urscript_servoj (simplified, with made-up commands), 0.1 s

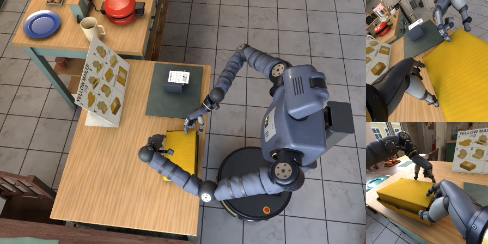R joints 43 50 -68 127 27 -41 90, 453 -20 971, 0 70 -71, 99 12 12, 30, tips 15 16 124, 16 78 125, 7 44 75, -10 41 66, -22 39 60. L joints 58 13 -42 58 78 -89 -54, 594 62 930, -17 -1 -98, -6 100 0, 72, tips 15 12 123, 15 -106 123, 6 -44 74, -10 -41 66, -21 -39 59. Torso joints 732. Base. Camera 398 551 2304, 8 -42 -90, -99 -12 -3
right: servoj([0.7517, 0.8703, -1.1782, 2.2192, 0.4638, -0.7156, 1.5621])
right: rq_move(175)
right: set_thumb([0.015, 0.016, 0.124])
right: set_index([0.016, 0.078, 0.125])
right: set_middle([0.007, 0.044, 0.075])
right: set_ring([-0.010, 0.041, 0.066])
right: set_little([-0.022, 0.039, 0.060])
left: servoj([1.0139, 0.2355, -0.7249, 1.0077, 1.3681, -1.5555, -0.9474])
left: rq_move(64)
left: set_thumb([0.015, 0.012, 0.123])
left: set_index([0.015, -0.106, 0.123])
left: set_middle([0.006, -0.044, 0.074])
left: set_ring([-0.010, -0.041, 0.066])
left: set_little([-0.021, -0.039, 0.059])
set_torso([0.732])
set_base([0.000, 0.000, 0.0000])

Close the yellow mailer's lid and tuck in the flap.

right: servoj([0.8499, 0.8944, -1.2589, 2.1694, 0.6995, -0.6683, 1.4307])
right: rq_move(174)
right: set_thumb([0.015, 0.013, 0.124])
right: set_index([0.015, 0.074, 0.125])
left: set_index([0.015, -0.106, 0.124])
left: set_little([-0.022, -0.039, 0.060])
set_base([0.000, 0.000, -0.0001])
